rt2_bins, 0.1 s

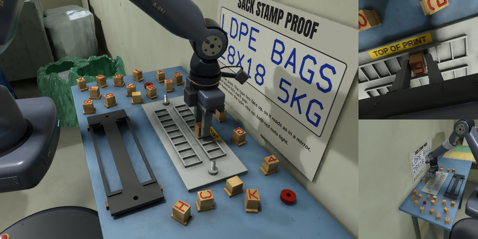R 542 -22 39, -1 -1 -100, 20 -98 0, 29. Camera 387 -552 460, 15 80 -59, 98 -18 -1

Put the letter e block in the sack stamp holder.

0 128 128 128 128 128 128 171
